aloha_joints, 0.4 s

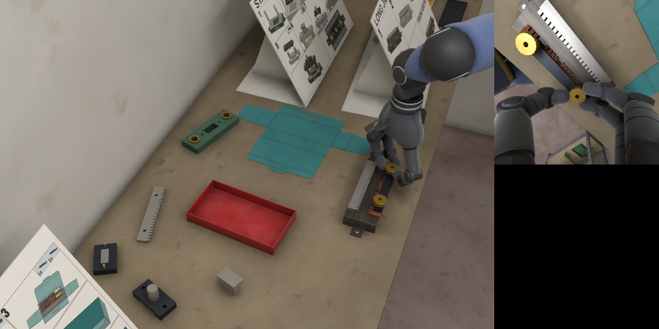R joints 154 43 -121 128 -77 45 -168, 525 -232 44, -1 1 -100, 90 -43 -1, 16, tips 0 -22 158, 15 18 160, -15 15 160. Torso joints 235. Base. Camera 86 670 987, 50 -52 -69, -73 -69 -1
[2.691, 0.758, -2.111, 2.233, -1.341, 0.785, -2.924, 0.11, 0.000, -0.022, 0.158, 0.015, 0.018, 0.160, -0.015, 0.015, 0.160, 0.235, 0.000, 0.000, 0.000]

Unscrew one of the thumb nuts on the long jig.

[2.690, 0.757, -2.111, 2.231, -1.342, 0.786, -2.921, 0.09, 0.000, -0.022, 0.158, 0.015, 0.018, 0.160, -0.015, 0.015, 0.160, 0.235, 0.000, 0.000, 0.000]
